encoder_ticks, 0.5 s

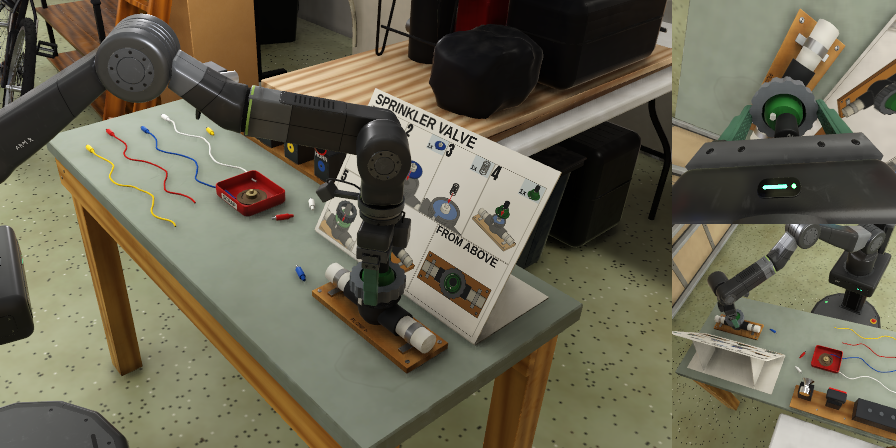R joints 26 69 32 0 79 -165, 688 -379 89, 0 0 -100, 66 75 0, 89. Torso joints 430. Camera 245 -1141 770, 36 75 -55, 90 -44 0
2344,2834,2408,2049,2948,174,89,430

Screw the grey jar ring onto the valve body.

2344,2833,2415,2049,2942,175,79,430
